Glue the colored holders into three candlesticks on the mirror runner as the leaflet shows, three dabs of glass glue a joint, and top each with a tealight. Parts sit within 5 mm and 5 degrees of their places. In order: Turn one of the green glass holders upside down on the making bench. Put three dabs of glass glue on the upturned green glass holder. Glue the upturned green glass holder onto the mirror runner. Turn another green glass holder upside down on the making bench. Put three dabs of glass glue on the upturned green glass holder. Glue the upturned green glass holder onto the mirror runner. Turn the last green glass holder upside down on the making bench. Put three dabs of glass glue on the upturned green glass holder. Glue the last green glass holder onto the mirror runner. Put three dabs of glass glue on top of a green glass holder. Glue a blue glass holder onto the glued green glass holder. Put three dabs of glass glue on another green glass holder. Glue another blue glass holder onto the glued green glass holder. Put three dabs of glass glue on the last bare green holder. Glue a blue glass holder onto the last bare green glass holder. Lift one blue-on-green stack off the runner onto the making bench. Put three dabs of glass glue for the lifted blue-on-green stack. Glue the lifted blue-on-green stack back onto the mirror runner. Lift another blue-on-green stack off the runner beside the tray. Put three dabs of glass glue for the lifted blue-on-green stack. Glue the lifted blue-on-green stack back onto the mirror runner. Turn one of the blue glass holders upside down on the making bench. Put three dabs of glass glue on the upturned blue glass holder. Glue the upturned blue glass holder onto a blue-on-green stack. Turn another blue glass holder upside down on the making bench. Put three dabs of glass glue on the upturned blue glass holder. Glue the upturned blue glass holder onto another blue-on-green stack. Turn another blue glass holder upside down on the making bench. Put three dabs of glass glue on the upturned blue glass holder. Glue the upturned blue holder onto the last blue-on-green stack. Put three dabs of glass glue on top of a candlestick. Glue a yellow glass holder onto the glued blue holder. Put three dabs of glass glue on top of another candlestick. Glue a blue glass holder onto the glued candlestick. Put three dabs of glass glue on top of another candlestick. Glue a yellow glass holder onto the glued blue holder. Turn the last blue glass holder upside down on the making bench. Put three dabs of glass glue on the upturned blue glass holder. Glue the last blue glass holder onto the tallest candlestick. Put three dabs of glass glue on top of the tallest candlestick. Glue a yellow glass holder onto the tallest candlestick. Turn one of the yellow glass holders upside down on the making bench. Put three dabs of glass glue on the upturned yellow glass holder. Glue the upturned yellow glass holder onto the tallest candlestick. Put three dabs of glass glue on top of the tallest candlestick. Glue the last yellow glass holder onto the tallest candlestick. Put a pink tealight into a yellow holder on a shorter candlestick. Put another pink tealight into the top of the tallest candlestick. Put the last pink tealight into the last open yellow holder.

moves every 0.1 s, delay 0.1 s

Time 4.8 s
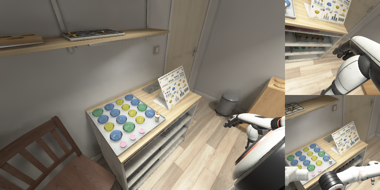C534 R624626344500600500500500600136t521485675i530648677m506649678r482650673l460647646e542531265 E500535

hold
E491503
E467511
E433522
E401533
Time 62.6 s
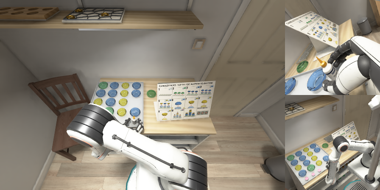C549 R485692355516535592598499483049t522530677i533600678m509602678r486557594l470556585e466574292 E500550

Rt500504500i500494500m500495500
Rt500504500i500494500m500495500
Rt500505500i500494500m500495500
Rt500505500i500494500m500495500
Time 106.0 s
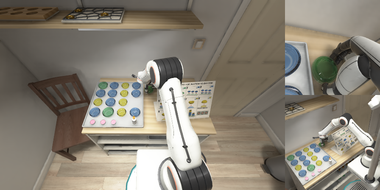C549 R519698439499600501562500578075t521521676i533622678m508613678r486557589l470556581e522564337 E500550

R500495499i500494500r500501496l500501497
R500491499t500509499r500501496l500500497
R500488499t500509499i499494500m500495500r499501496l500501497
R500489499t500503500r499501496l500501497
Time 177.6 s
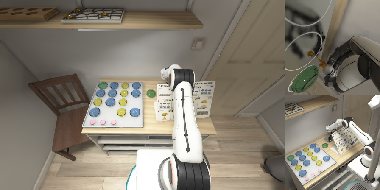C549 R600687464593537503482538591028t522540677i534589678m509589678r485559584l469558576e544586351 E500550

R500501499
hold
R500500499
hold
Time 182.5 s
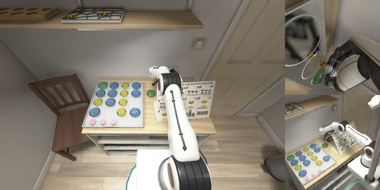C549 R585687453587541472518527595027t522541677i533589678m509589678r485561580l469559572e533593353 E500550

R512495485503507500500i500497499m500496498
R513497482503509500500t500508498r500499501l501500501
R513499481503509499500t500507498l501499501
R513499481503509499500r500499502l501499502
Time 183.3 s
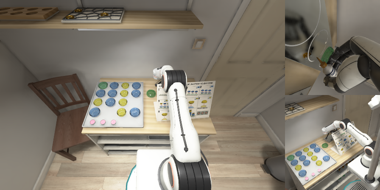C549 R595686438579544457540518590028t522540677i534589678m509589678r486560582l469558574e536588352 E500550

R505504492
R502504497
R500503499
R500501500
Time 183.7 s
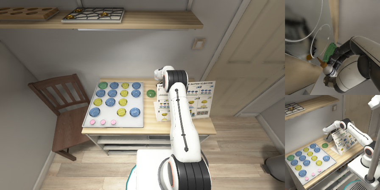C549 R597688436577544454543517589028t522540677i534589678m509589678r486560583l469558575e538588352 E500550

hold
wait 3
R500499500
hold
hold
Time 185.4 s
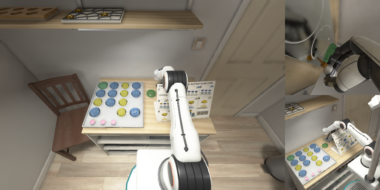C549 R597688436577544454543517589027t522541677i534589678m509589678r486561580l469559573e538589352 E500550

hold
hold
hold
R500496499t500512497i499495499m500494498r500501499l500500499
R500492499t500510498i499496499m500495498
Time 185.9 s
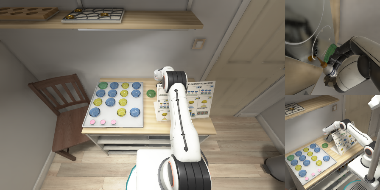C549 R597689436577544454543517589027t522541677i534589678m509589678r486561580l469559573e538590352 E500550

R500485499t500509498
R499481499t500508498
R495479499498500501500i500497499m499496498r500499500l501500501
R489480499495499502500t500507499r500499501
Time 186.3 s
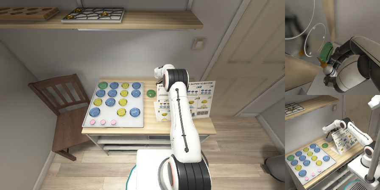C549 R597682436577544454543517589027t522540677i533589678m509589678r486562579l468559572e538586351 E500550

R481485498492497503500
R473490498489496504500m500496499r499499501l501499502
R467495498486495505500r500499501
R463496499485494506500r500499502
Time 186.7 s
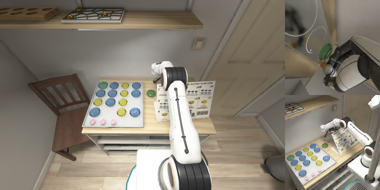C549 R587677436577541452537531587028t522540677i534589678m509589678r486560581l469558574e535582349 E500550

R462498498485493506500l501500501
R463498498486493506500
R465498496486493506500
R466498495486492506500
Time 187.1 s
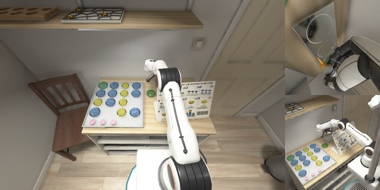C549 R571676436580537452524553581028t522540677i534589678m509589678r486560583l469558575e529584349 E500550

R467498495487491506500
R468497495487490506500
R469497494487490505500
R469497493487489504500
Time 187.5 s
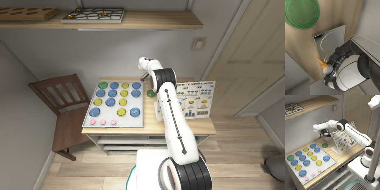C549 R556675434584534457507570571028t522540677i534589678m509589678r486560583l469558575e523584348 E500550

R470497492488489504500
R472496491488489504500
R473496490488489503500
R474497490488489502500
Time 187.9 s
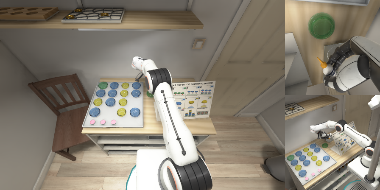C549 R543674432589531467492583556028t522540677i534589678m509589678r486560583l469558575e518583347 E500550

R475496489489488502500
R476496488489488502500
R477495488488488501500
R478497488488488500500
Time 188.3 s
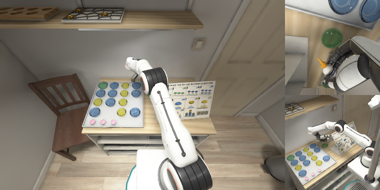C549 R532672428594528479481591538028t522540677i534589678m509589678r486560583l469558575e513581344 E500550

R479497487489487500500i499498500r500500501l500500501
R481496485489487499500
R483495485489487499500
R484496485489487499500i500497499
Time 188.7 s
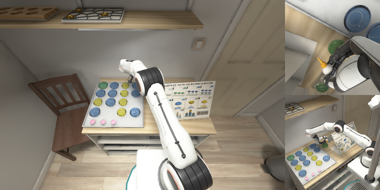C549 R523671423597525495476596517028t522540677i533590678m509590678r486560584l469558576e508578341 E500550

R485496485489487498500
R485496484489487497500
R487496484490488497500
R487496483490488497500
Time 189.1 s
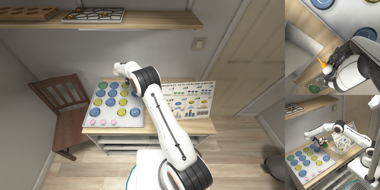C549 R516670418597522511478598496028t522540677i534589678m509590678r486560584l469558576e504574337 E500550

R489496482490487496500
R490496482489487496500
R491495482490488495500
R492496481490488495500
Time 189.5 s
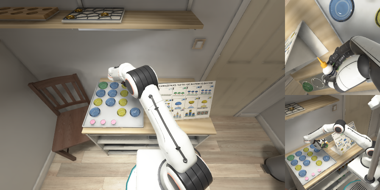C549 R510668412594520528487596477028t522540677i534589678m509590678r486560584l469558576e500570332 E500550

R492497480490488495500
R493497481491488495500
R493497482491487494500
R494497482490487494500
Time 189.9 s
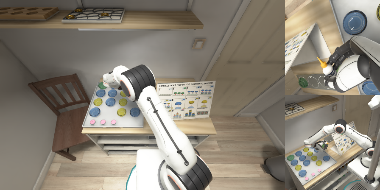C549 R506667405588517544501593462028t522540677i534589678m509590678r486560584l469558576e497566327 E500550

R495497481490488493500
R496496482491488493500
R497497481491488493500
R498496480491487493500
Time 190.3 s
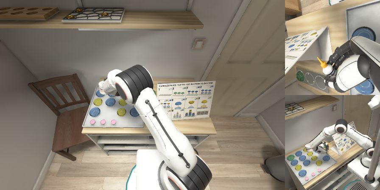C549 R503666398579516559519585451028t522540677i534589678m509590678r486560584l469558576e495562321 E500550

R498497480491488493500
R498497480491488493500
R498499481491488492500
R499499481492488492500
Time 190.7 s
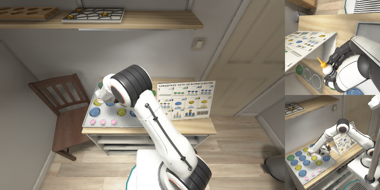C549 R501665390568518571538574445028t522540677i534589678m509590678r486560584l469558576e493558315 E500550

R499499482492488492500
R499498481491488492500
R499499482492488492500
R499501483493489492500
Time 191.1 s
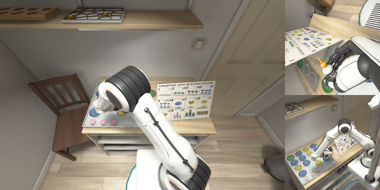C549 R499665383555520581557561446028t522540677i534589678m509590678r486560584l469558576e491555310 E500550

R500501489495494495500
R501499496498499498500
hold
hold
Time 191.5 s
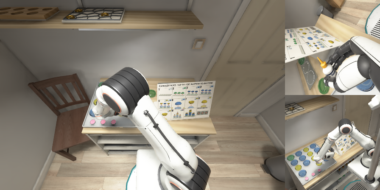C549 R499666379549522584566554447028t522540677i534589678m509590678r486560584l469558576e490554307 E500550

hold
hold
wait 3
R502500493497494497500
R503501485493488493500
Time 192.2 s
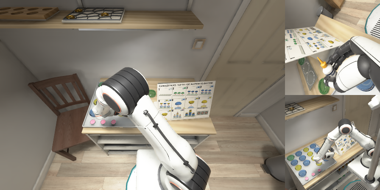C549 R499666379549522584566554447028t522540677i534589678m509590678r486560584l469558576e490554307 E500550

R501502481492487491500
R499502481492487490500
R497503482492488490500
R496504482492489490500
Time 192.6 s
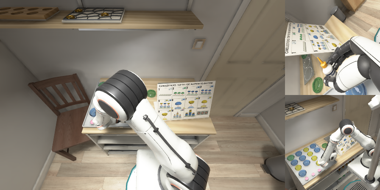C549 R498667372535527590582537457028t522540677i534589678m509590678r486560584l469558576e489552302 E500550

R494506481493489490500
R492508481493489489500
R489510481493489489500
R487513479492490489500
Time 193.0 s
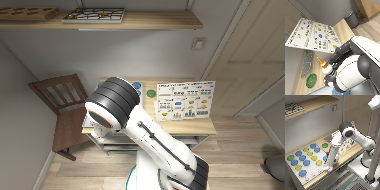C549 R494671364524533591593519469028t522540677i534589678m509590678r486560584l469558576e484553297 E500550

R486516479493491489500
R486518482494492490500
R489518487496494493500
R493518492498497496500
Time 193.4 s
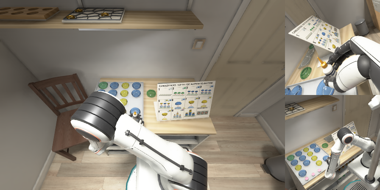C549 R487678356518538591598501481028t522540677i534589678m509590678r486560584l469558576e476559291 E500550

R498518497499499498500
R501517500
R502515502
R502513502
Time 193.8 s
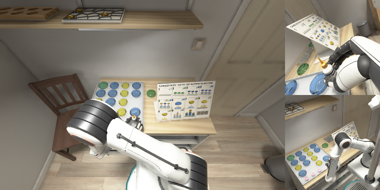C549 R486686354517539591598497482028t522540677i534589678m509590678r486560584l469558576e470567291 E500550

R501509501
R500505500
hold
hold
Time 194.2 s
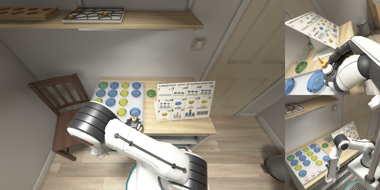C549 R486690355517539591598498482028t522540677i534589678m509590678r486560584l469558576e468571292 E500550

R501499500499499500500
hold
hold
R501500500
R501501500
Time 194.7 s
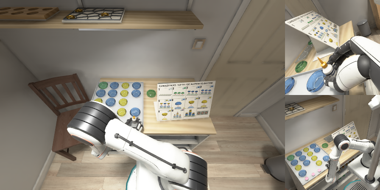C549 R486690355516540590599497483028t522540677i534589678m509590678r486560584l469558576e468570292 E500550

hold
R500502499
R500503499
R500502500
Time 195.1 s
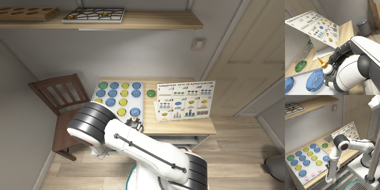C549 R486691355517540590599497483028t522540677i534589678m509590678r486560584l469558576e467571292 E500550

R501499500
hold
hold
hold
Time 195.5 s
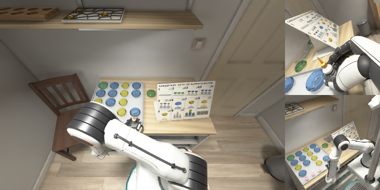C549 R486691355516540590599497483028t522540677i534589678m509589678r486560584l469558576e467571292 E500550

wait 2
Rt500505499i500498500m500498499
Rt500501500i500499500m500499500
Rt500499500i500501500m500501500
Rt500499500i500501500m500501500
Rt500498500i500502500m500502500
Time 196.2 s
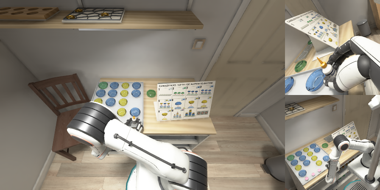C549 R486691355516540590599497483030t522539677i534590678m509591678r486560584l469558576e467571292 E500550

Rt500498500i500503500m500503500
Rt500495500i500506500m500506500r500499502l500499502
Rt500491500i500511500m500511500r500497504
Rt499487499i500515500m500515500r500498507l500499502
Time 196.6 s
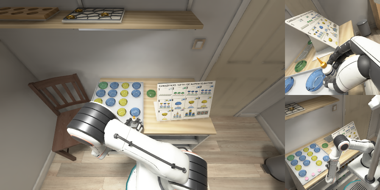C549 R486691355516540590599497483039t522535678i534595678m509596678r486559585l469557577e467571292 E500550

Ri500512500m500512500r500499507l501500502
Rl501500502
Rr500500503l501500502
Rl500500502
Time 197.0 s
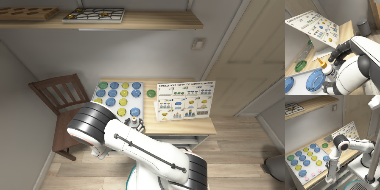C549 R486691355516540590599497483065t521523676i534609678m509610678r486557593l470557580e467571292 E500550

Rl500500502
Rl500500502
Rl500500502
hold
Rl501499501
Rl501499501
hold
Rl500499501
R501499499t500497500i500503500m500503500
R500497497t500492500i500509500m500508500
R500494493t500487500i500514500m500513500
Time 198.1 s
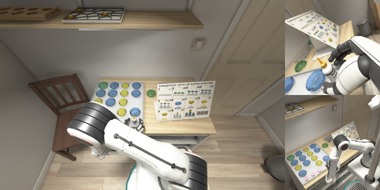C549 R486691355516540590599497483066t521523676i534610678m509610678r486557594l470555584e467571292 E500550

R499490488t500484500i499516500m500516500
R498487483
R497484480501501501500
R497483480502501502500
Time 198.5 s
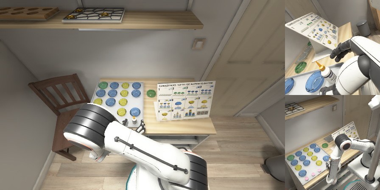C549 R485687350516540590599497483100t521506677i533628679m509628678r486557594l470555584e468568288 E500550

R497482484505501504500
R498483490509502506500
R498485494512504508500
R497486498513504509500
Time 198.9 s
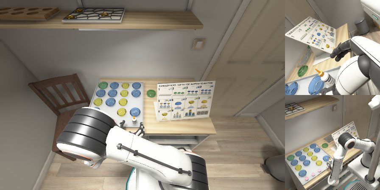C549 R483680343516534593598505482103t521504676i533629678m509629678r486557594l470555584e470563282 E500550

R497486499514503509500
R498486499515503509500
R498486499515504509500
R498485499515504510500
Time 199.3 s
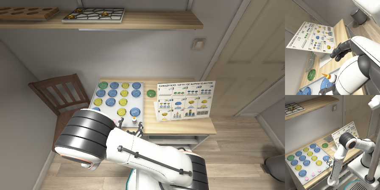C549 R482673342517516597595522479103t521504677i533629678m509629678r486557594l470555584e471562281 E500550

R498485499515503510500
R498486499514503509500
R498486499514503509500
R497485499515503510500
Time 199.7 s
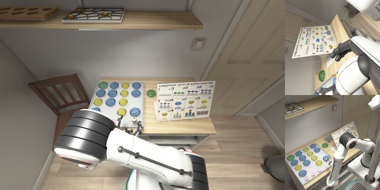C549 R481665342522498598590540481103t521504677i533629678m509629678r486557594l470555584e471561280 E500550

R498486498514503510500
R498488498514503510500
R499489497514503510500
R499490497514503510500
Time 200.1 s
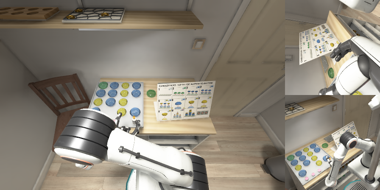C549 R479659341528480594581557487103t521504677i533629678m509629678r486557594l470555584e472561280 E500550

R500490496513503510500
R500491496513503511500
R500491496514502511500
R500491496514502510500
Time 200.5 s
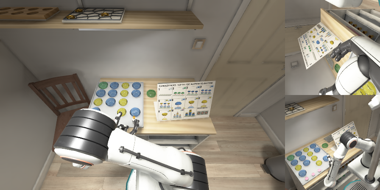C549 R479654339537467587571571497103t521504677i533629678m509629678r486557594l470555584e472560280 E500550

R499491495513503510500
R498490495513503511500
R499490496514502511500
R500491496514502510500
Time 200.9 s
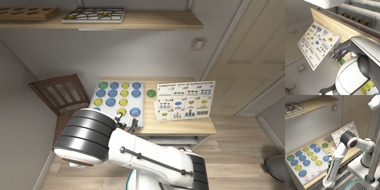C549 R479649337547457577558581510103t521504677i533629678m509629678r486557594l470555584e473559279 E500550

R500493496513503510500
R499494497513503511500
R500495498513502511500
R500496498513502511500
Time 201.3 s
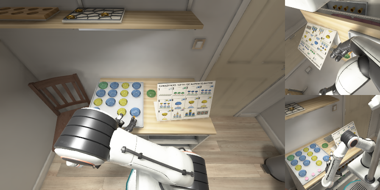C549 R479645335557451565545586525103t521504676i533629678m509629678r486557594l470555584e473559279 E500550

R500496499513503512500
R500496500512503512500
R500496500512503512500
R500496499512503511500
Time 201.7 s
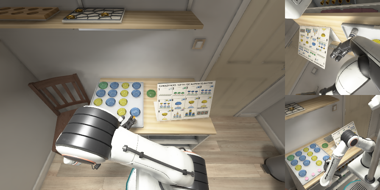C549 R479644333569450553531586541103t521504676i533629678m509629678r486557594l470555584e474558280 E500550

R499496500513503511500
R499497502512502512500
R499499505511503512500
R499499507511504513500
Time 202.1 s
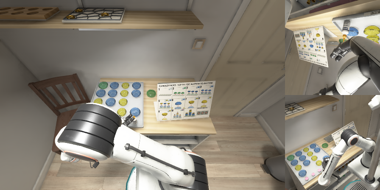C549 R479642333580455540518581556103t521504677i533629678m509629678r486557594l470555584e476556281 E500550

R499500510510504513500
R499500512509503513500
R499502516508503514500
R500504520506504515500
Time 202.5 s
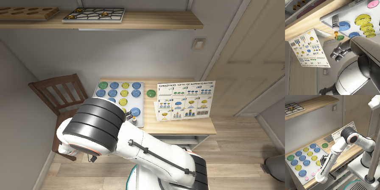C549 R479643336590466529506574567103t521504676i533629678m509629678r486557594l470555584e478555284 E500550

R501506528502504515500
R503508534499503515500
R504511539496502516500
R504512540493500515500
